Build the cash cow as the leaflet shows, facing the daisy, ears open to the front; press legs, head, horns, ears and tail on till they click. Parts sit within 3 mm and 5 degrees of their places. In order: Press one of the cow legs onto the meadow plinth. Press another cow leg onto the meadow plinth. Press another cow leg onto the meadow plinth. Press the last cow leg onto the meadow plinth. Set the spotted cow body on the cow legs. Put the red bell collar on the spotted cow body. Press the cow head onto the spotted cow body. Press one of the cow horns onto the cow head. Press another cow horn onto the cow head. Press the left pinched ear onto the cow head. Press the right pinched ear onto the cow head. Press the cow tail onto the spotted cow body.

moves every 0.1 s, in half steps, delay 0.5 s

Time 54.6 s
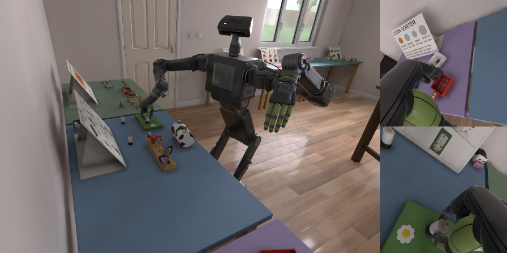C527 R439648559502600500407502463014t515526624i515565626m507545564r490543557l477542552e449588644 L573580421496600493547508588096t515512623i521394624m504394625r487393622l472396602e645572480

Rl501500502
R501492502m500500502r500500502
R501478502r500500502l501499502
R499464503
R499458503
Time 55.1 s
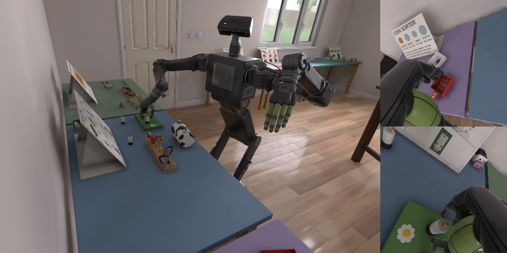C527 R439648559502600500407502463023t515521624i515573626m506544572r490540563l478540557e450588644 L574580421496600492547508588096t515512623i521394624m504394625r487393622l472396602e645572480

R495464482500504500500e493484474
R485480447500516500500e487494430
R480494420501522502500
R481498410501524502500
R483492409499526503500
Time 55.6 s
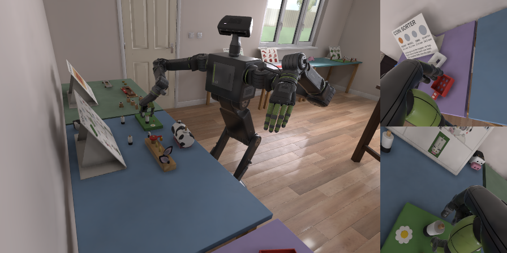C527 R439642559502600500407502463022t515521624i515573625m506544574r490540566l479539559e449585645 L573580421496600492547508588096t515512623i521394624m504394625r487393622l472396602e645572480

R485490413499526503500
R483492414499524503500
R479494416499524503500
R478494417499524503500
R479494416499524503500
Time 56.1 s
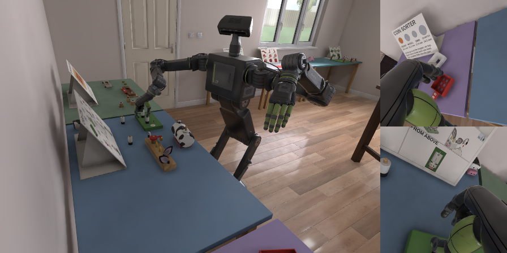C527 R434639538502600500402502482022t515521624i515573625m506544574r490540566l479539559e447586620 L573581421496600493547508588096t515512623i521394624m504394625r487393622l472396602e645571480

R483502423498520501500
R486512437498516501500
R489512463499510503500
R495506487499504503500
hold
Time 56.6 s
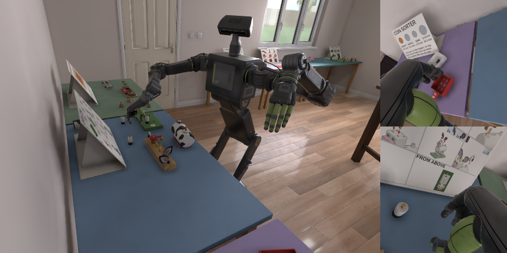C527 R429638516501600501400501503022t515521624i515573625m506544574r490540566l479539559e456585590 L574580421496600492547509588096t515512623i521394624m504394625r487393622l472396602e645571480

hold
hold
hold
R499518503
R500536504
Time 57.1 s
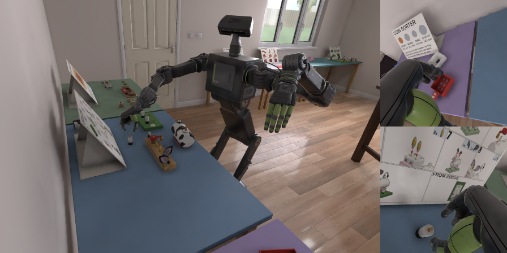C527 R427640504500600501401500514022t515521624i515573625m506544574r490540566l479539559e464585577 L574581421496600493547508588096t515512623i521394624m504394625r487393622l472396602e645571480

R501544506
R500542504
R499534503
R501522502
R501510502
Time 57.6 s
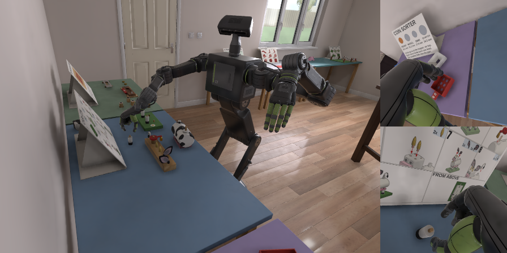C527 R426645504500600501401500514022t515521624i515573625m506544574r490540566l479539559e465587577 L574580421496600493547508588096t515512623i521394624m504394625r487393622l472396602e645571480

hold
hold
hold
Rt500505500i500496500
hold
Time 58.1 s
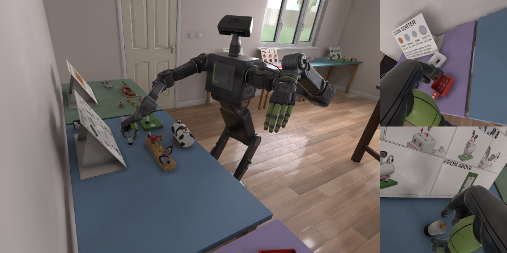C527 R426653504500600500401500514022t515521624i515573625m506544574r490540566l479539559e467591576 L573580421496600493547508588096t515512623i521394624m504394625r487393622l472396602e645571480

Ri500496500
Rt500504500i500495500
hold
Rt500504500i500495500
Rt500504500i500495500
Rt500504500i500495500
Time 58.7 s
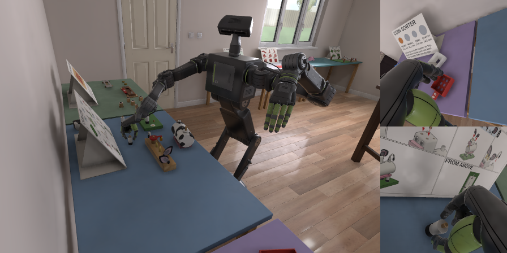C527 R426653504500600500401500514016t515526624i515569625m506544574r490540566l479539559e467591576 L574580421496600492547508588096t515512623i521394624m504394625r487393622l472396602e645571480

Rt500501499i500497499
Rt501508497i501492497m500500498r500501498l500500499
Rt501515495i502486495m500500497r500500497l500500497
Rt502517495i503485495m500500497r500500497
Rm500500497r500500497
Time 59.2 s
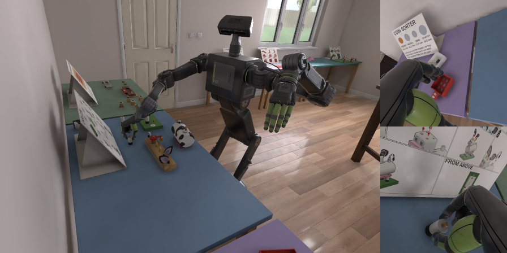C527 R426653504500600500401500514009t515529625i515564626m506544574r490540566l479539559e467591576 L574580421496600492547508588096t515512623i521394624m504394625r487393622l472396602e645571480

Ri502485495m500500497r500500497l501501498
Rm500500497r500500497l501501498
Rm500500497r500500497l501501498
Rm500500497r500500497l500500498
R502492504
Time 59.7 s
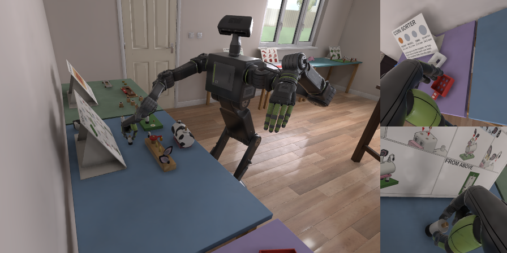C527 R426653504500600500401500514008t515531624i516562625m506544571r490540563l479539556e467591576 L573580421496600493547508588096t515512623i521394624m504394625r487393622l472396602e645571480

R502486504m500500497r500501498l500500498
R502462512
R504428528
R505404538498502501500m500501498r499501499l500501499
R507398542e465462537
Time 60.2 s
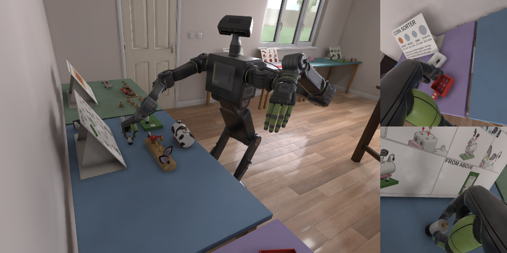C527 R426653504500600500401500514008t515531624i515562625m506544566r491540559l479540553e467591576 L573580421496600493547508588096t515512623i521394624m504394625r487393622l472396602e645571480

R507402551501502497500
R506410562501504497500r500501499
R510426577e465458562
R514450593502504499500e465454578
R516472605502504499500e469456590 Le497498499
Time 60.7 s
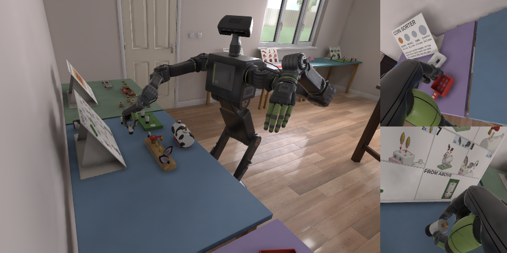C527 R427633511499600499401499515008t515531624i515562625m506545563r490541557l478541551e458583585 L573580421496600493547508588096t515512623i521394624m504394625r487393622l472396602e645571480

R517488611501504497500e475462593
R518502613501506497500e483466598
R518502613502506499500e490470599
R518504613502506499500e496490598
R517504611501508497500e502500592
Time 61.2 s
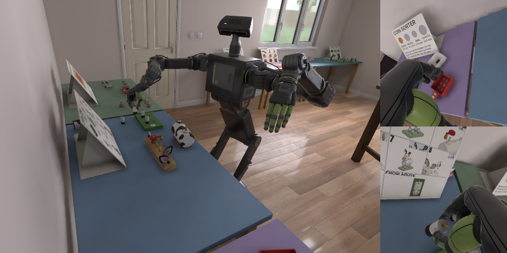C527 R431616535499600499402499518008t515531624i515562625m506545563r490542556l478541551e449571605 L573580421496600493547508588096t515512623i521394624m504394625r487393622l472396602e645571480

R515516608501508497500
R513534600502508499500
R511556583502508499500
R507576564501508497500
R507586546501506497500
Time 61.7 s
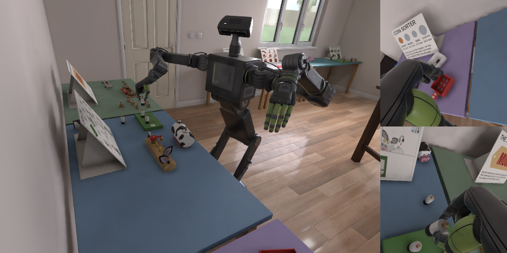C527 R435617562499600499403500523008t515531624i515562625m506545563r490542556l478541551e446566633 L574580421496600493547508588096t515512623i521394624m504394625r487393622l472396602e645571480

R506582528502506499500
R506560515
R504528507
hold
hold
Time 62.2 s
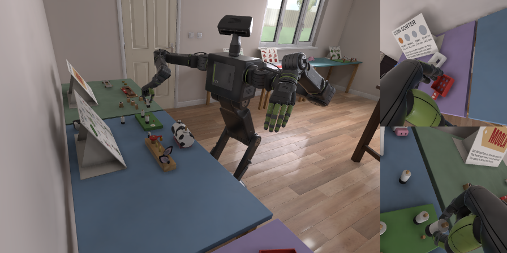C527 R438634583501600500405501530008t515531624i515562625m506545563r490542556l478541551e450574650 L573580421496600492547508588096t515512623i521394624m504394625r487393622l472396602e645571480

R501500502499500503500
R497504499500500504500
R497506499500500504500
R499506503
R502508504
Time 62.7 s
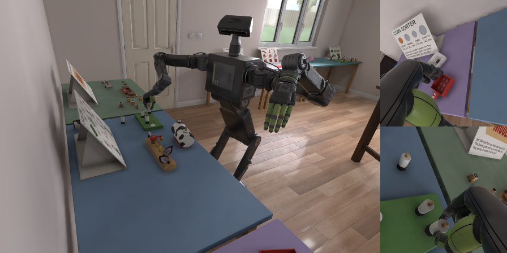C527 R439642585501600500405501532008t515531624i515562625m506545563r490542556l478541551e450577650 L573580421496600492547508588096t515512623i521394624m504394625r487393622l472396602e645571480

R501508502
hold
hold
hold
R501502502498500501500
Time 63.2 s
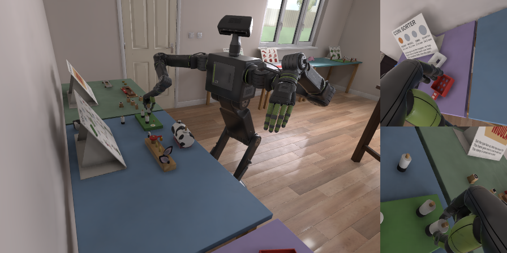C527 R438644584498600500405498532008t515531624i515562625m506545563r490542556l478541551e449578649 L573580421496600492547508588096t515512623i521394624m504394625r487393622l472396602e645571480

R500508504
R500510504497500499500
R502510504
R502510504
R501510502
hold
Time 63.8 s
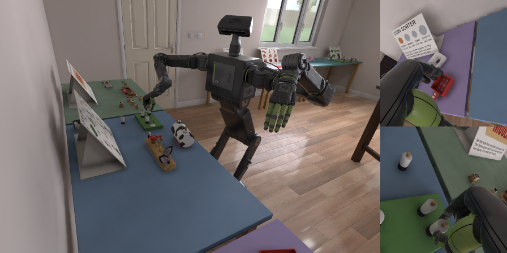C527 R438646584498600500405498532008t515531624i515562625m506545563r490542556l478541551e450578649 L573580421496600492547508588096t515512623i521394624m504394625r487393622l472396602e645571480

hold
hold
Rt501508498i501492498
R501502502t501500500i500500501
Rt500498500i500502500
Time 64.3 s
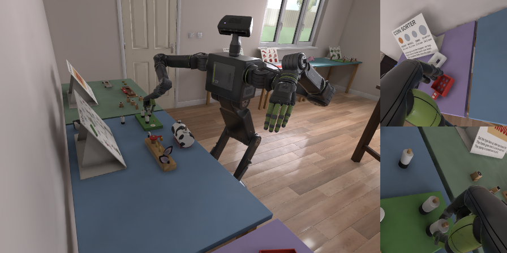C527 R438648584498600499405498532008t515531624i515562625m506545563r490542556l478541551e450579649 L574580421496600492547509588096t515512623i521394624m504394625r487393622l472396602e645571480

Rt500496500i500504500
Rt500492500i500507499m500500502r500499502l500499502
Ri500507500m500497504r500497503l500499504
Rm500498507r500499506l500499503
Rm500499508r500499504l501499505
R499496503m500500506r500500503
R500484504t500499501m500501504r500500502l501499504
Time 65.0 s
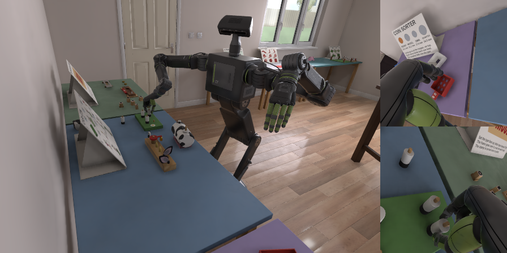C527 R438649584498600499405499532013t515528624i515566625m506545563r490542556l478541551e450579649 L573581421496600493547508588096t515512623i521394624m504394625r487393622l472396602e645571480

R500470504m500500502r500500502l500500502
R501462502r500500502
R496456497m500500501r500500502l500500501
R471452484r500500502
R444454471502500499500
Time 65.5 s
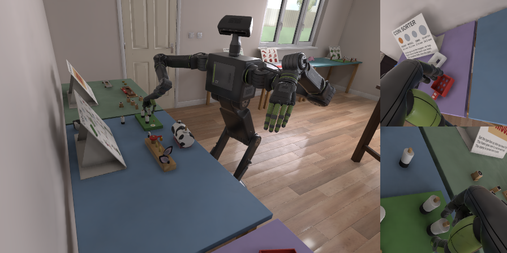C527 R438648584498600499405498532021t515522624i515572625m506543572r490540563l479539558e450579650 L573580421496600492547508588096t515512623i521394624m504394625r487393622l472396602e645571480

R427470462e489480467
R419486460
R416494459500500500500
R417496461
R417498461500500500500
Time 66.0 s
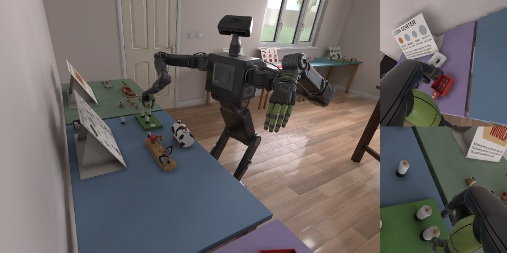C527 R434637582498600499405498532022t515521625i515572625m506543574r490540566l479539560e449575649 L574580421496600492547509588096t515512623i521394624m504394625r487393622l472396602e645571480

R422504460
R440522469
R460536481500500500500
R483526493
hold
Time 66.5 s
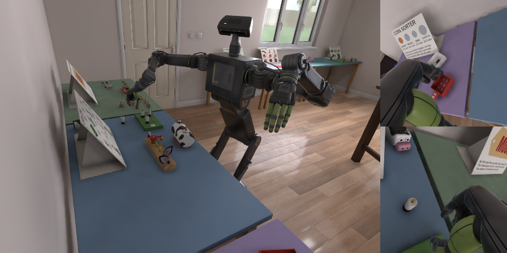C527 R411634570500600500405500532022t515521625i515572625m506543574r490540566l479539560e447573636 L573580421496600492547508588096t515512623i521394624m504394625r487393622l472396602e645572480

hold
hold
R499500503
hold
R501510502498498501500
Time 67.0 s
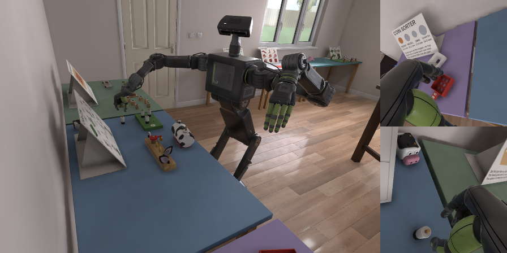C527 R399639564501600501405500532022t515521625i515572625m506543574r490540566l479539560e446576628 L573581421496600493547508588096t515512623i521394624m504394625r487393622l472396602e645571480

R504530500
R504546500
R503550501
R501544502
R502534504
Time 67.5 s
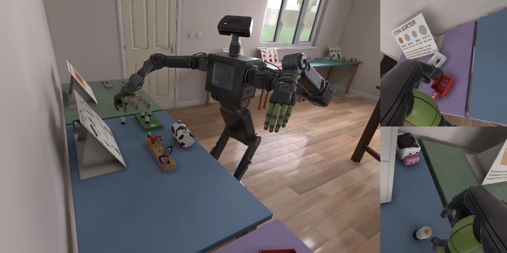C527 R399640564500600501405500531022t515521625i515572625m506543574r490540566l479539560e446576629 L573580421496600492547508588096t515512623i521394624m504394625r487393622l472396602e645571480

R500518504
R500506504
R501500502
hold
hold
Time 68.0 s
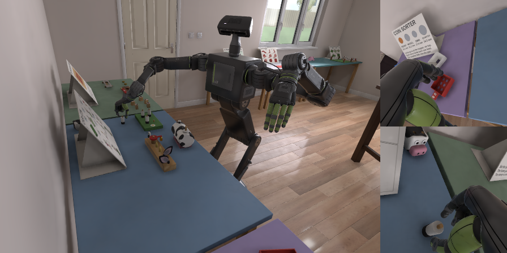C527 R400652563500600500405500531022t515521625i515572625m506543574r490540566l479539560e446581627 L573580421496600493547508588096t515512623i521394624m504394625r487393622l472396602e645571480

hold
Rt500506500i500495500
hold
Rt500506500i500495500
Rt500506500i500495500
Rt500505500i500495500
Rt500505500i500495500
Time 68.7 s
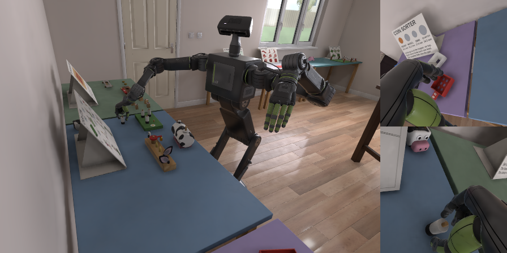C527 R400654563500600500405500531022t515521625i515572625m506543574r490540566l479539560e446582626 L573580421496600492547508588096t515512623i521394624m504394625r487393622l472396602e645571480

Rt500501500i500499500
Rt501507498i501493498m500500499r500500499l500500499
Rt501514496i502487496m500500497r500500497l500500497
Rt502518494i503483494l501500497
Rm500500497r500500497
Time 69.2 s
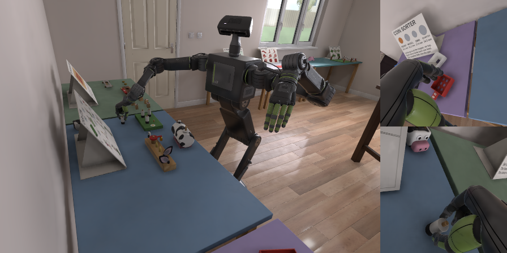C527 R400654563500600500405500531009t515530625i515565626m506543574r490540566l479539560e446582626 L573580421496600492547508588096t515512623i521394624m504394625r487393622l472396602e645571480

Rt501518494i502483494m500500497r500500497l501501497
Rm500500497
Rt502517494m500500497r500500497
Rm500500497r500500497l500500498
R501496502
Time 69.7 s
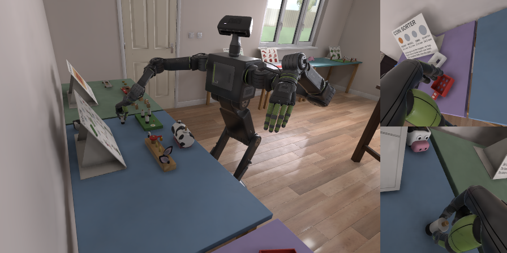C527 R400654563500600500405500531006t515532624i516563625m507543571r490540563l479539557e446582626 L573580421496600492547508588096t515512623i521394624m504394625r487393622l472396602e645571480

R501490502m500500497r500501498l500500498
R503478501
R513450502
R525422505m500501498r499501499l500501499
R535406506
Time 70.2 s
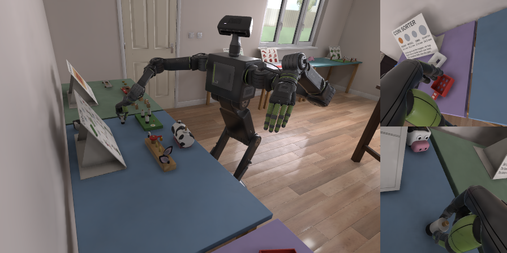C527 R400654563500600500405500531006t515532624i515563625m507544567r490540559l479540554e446582626 L573580421496600492547508588096t515512623i521394624m504394625r487393622l472396602e645571480

R541404505499500498500
R546410505r500501499l500501499
R554416503
R569436501
R585456502e502474499
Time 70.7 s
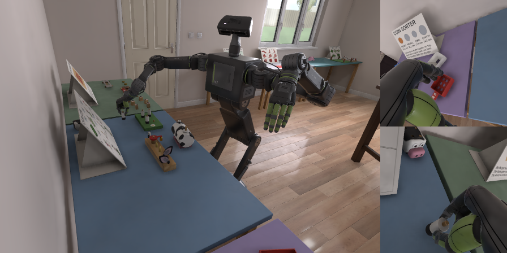C527 R404641564499600500405500531007t515532624i515563625m507544563r490541557l479541552e446575630 L573580421496600493547508588096t515512623i521394624m504394625r487393622l472396602e645571480

R595480503
R598500504e500490487
R592526502e500480475
R582550504e502470470
R564570504e500490466
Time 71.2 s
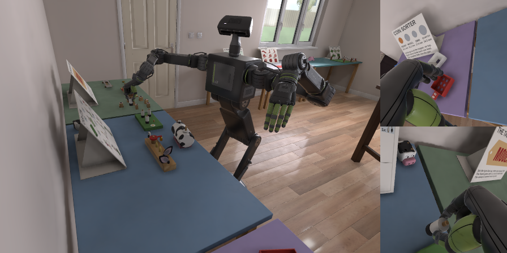C527 R420619564500600499405500531007t515532624i515563625m507545563r490542556l478542551e446567634 L573580421496600493547508588096t515512623i521394624m504394625r487393622l472396602e645572480

R545580503e498520467
R526580502
R514570501
R507538501
R504510503
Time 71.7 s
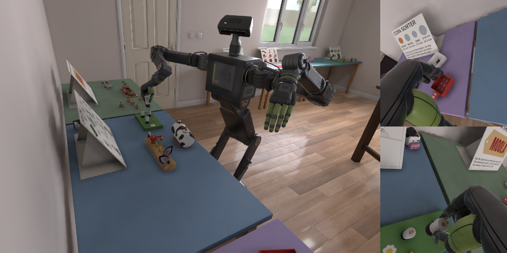C527 R445628564500600500405500531007t515532624i515563625m507545563r490542556l478542551e447563628 L574581421496600493547508588096t515512623i521394624m504394625r487393622l472396602e645571480

hold
hold
R502504504499500503500
R503510505501500506500
R503510505
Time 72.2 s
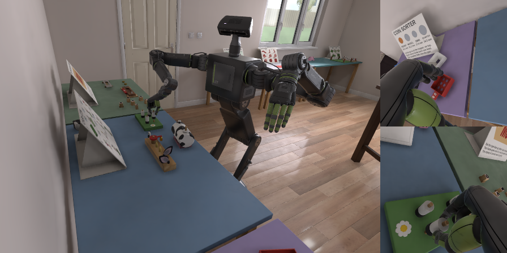C527 R449642564500600500405500531007t515532624i515563625m507545563r490542556l478542551e446569623 L573580421496600492547508588096t515512623i521394624m504394625r487393622l472396602e644572480

R500508504
R500508504
R500508504
hold
hold
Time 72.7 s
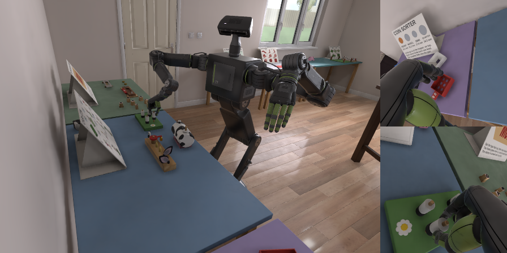C527 R450644564498600500405498531007t515532624i515563625m507545563r490542556l478542551e446571622 L574580421496600492547508588096t515512623i521394624m504394625r487393622l472396602e644572480

hold
R499502503
R497508504
R499510503
R499510503
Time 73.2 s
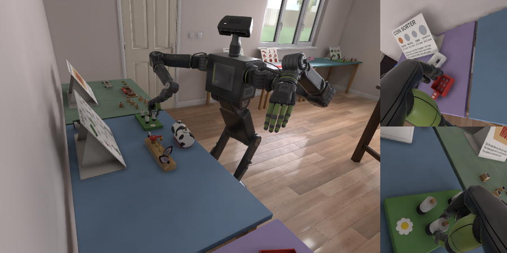C527 R450646565497600500405497531007t515532624i515563625m507545563r490542556l478542551e446571622 L573580421496600492547508588096t515512623i521394624m504394625r487393622l472396602e644572480

R499510503
R501508502
hold
hold
Rt501513496i502487496r500501500
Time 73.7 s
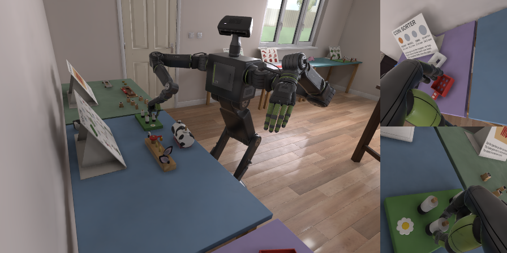C527 R449648565498600500405498531007t515532624i515563625m507545563r490542556l478542551e446573621 L574580421496600492547508588096t515512623i521394624m504394625r487393622l472396602e645572480

Rt500504499i500496499
R500502504t500499500i500501500r500499500
Rt500497500i500503500r500499500
Rt500495500i500505500
R501500502t500491500i500509500m500499505r500499504l500498504
R501498502i500506500m500498507l500499503
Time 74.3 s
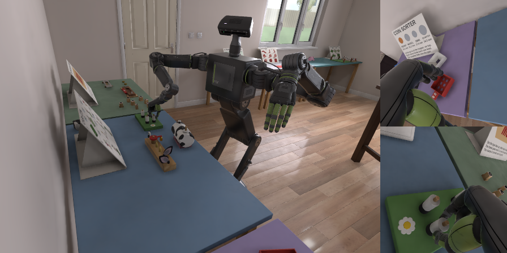C527 R449649564497600500405497531009t515531624i515564625m507545563r490542556l478542551e446573621 L574581421496600493547508588096t515512623i521394624m504394625r487393622l472396602e644572480

Rm500498507r500499507l501498506
R501494502t500499500m499500506l501500503
R499484503m499501504r500500504l500500503
R499472503m500501503r500500502l500500502
R501460502r500500502
R502456495
